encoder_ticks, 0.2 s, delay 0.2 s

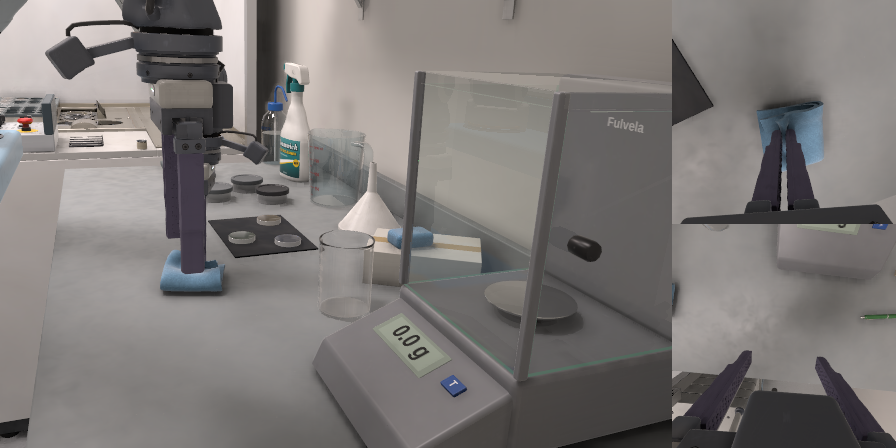R joints 40 13 118 0 49 -41, 549 -410 1065, 0 0 -100, 2 -100 0, 80. L joints -40 39 105 5 35 -161, 607 -108 934, -2 -5 -100, -29 -95 5, 5. Torso joints 760. Camera 483 -924 1243, 36 89 -30, 93 -36 4
2501,2194,3390,2047,2611,1585,80,1590,2493,3243,2106,2444,217,5,760

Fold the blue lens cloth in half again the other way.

2501,2194,3390,2047,2611,1585,80,1587,2496,3232,2045,2463,272,6,760
